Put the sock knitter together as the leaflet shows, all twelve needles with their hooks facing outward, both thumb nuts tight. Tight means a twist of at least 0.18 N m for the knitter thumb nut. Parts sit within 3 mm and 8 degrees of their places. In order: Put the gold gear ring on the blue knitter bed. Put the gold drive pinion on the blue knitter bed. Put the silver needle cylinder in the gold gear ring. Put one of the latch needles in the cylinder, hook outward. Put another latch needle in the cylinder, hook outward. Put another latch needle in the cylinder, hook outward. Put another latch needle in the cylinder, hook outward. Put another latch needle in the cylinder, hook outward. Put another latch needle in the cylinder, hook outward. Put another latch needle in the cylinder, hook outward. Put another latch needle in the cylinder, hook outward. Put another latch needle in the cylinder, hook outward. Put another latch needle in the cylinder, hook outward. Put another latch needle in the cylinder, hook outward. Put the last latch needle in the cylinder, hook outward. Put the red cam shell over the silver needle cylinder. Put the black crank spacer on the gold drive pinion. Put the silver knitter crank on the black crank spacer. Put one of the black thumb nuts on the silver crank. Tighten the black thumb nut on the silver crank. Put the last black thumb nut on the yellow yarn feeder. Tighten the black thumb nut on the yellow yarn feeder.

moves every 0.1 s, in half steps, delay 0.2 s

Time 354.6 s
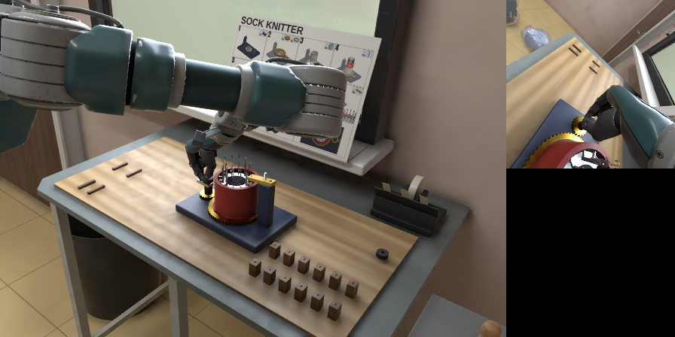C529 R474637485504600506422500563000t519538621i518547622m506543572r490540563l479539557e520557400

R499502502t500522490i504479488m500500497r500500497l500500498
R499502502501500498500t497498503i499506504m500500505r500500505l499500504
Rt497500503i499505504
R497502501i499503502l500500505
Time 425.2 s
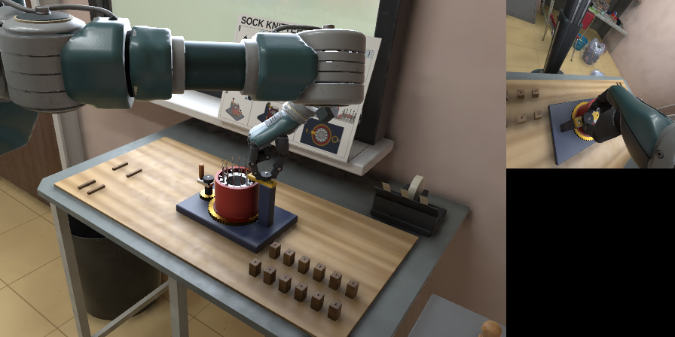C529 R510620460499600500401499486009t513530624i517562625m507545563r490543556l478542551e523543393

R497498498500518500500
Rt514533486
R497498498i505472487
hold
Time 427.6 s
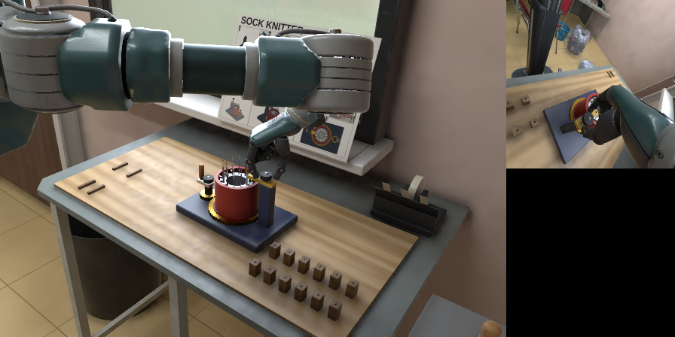C529 R510620460499600500400499508020t513522624i515569625m507545565r490542557l478541552e523543387

R496494500t501499500i500502500m499499505r500499505
R496476500t501495500i500506500r500499503l500500502
R494454498r500500502
R481430488r500500501l500499501
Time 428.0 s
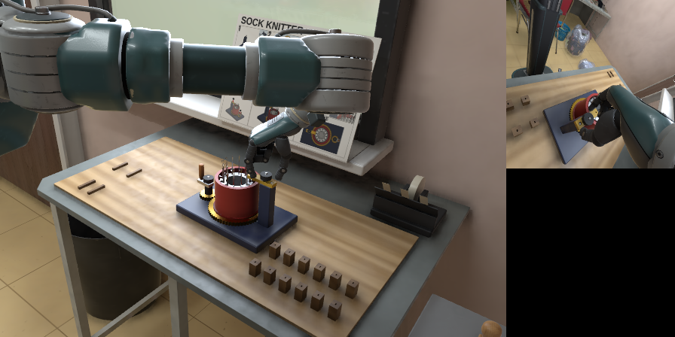C529 R510620460499600500400499508024t515520624i515574625m507544572r490541564l479540558e523543387

R464416478t500498500
R447418464
R437430458
R442448464500500500500
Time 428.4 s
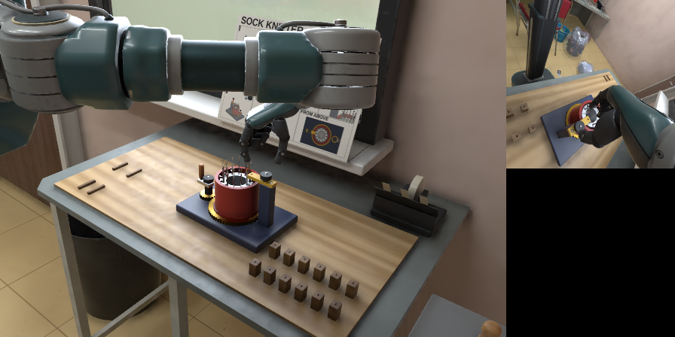C529 R508609459499600500400499508031t515515624i515579625m506544574r490540566l479539559e524539382

R459464474
R477482488
R490492496
hold
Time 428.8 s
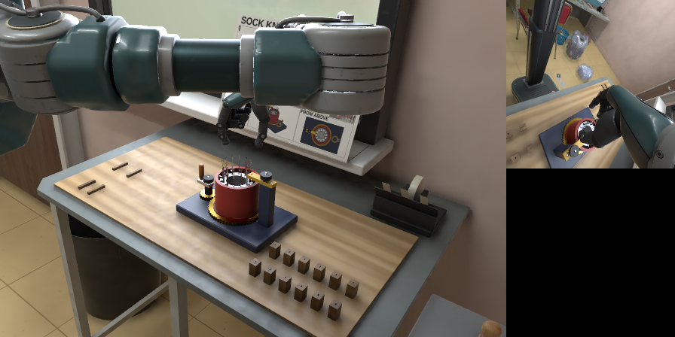C529 R496596451500600500400500508032t515514624i515579625m506544574r490540566l479539559e523536373

hold
hold
hold
hold
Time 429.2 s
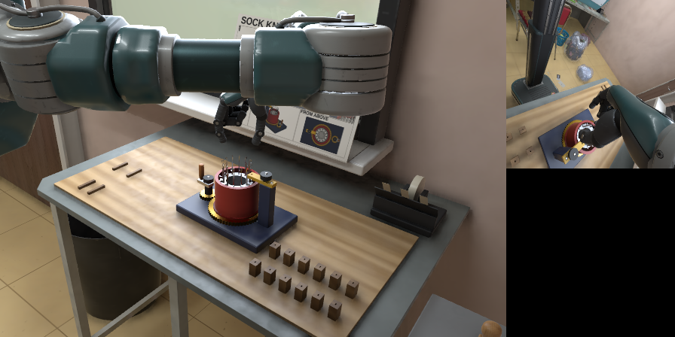C529 R495595451500600500400500508032t515514624i515579625m506544574r490540566l479539559e523536373

hold
hold
hold
hold
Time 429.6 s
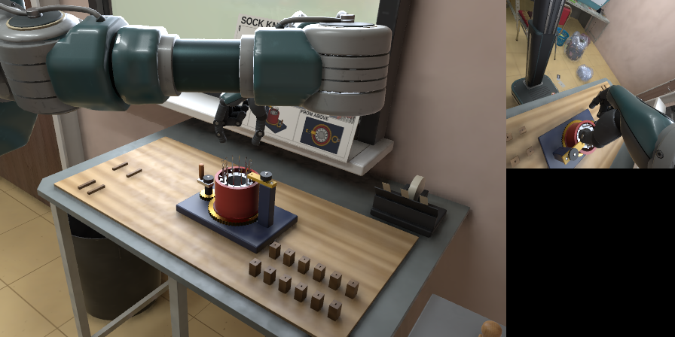C529 R495595451499600500400499508032t515514624i515579625m506544574r490540566l479539559e523536373

hold
hold
hold
hold
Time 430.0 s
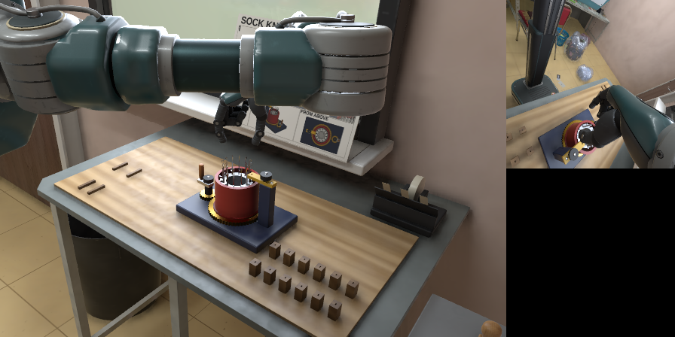C529 R495595451499600500400499508032t515514624i515579625m506544574r490540566l479539559e523536373

done
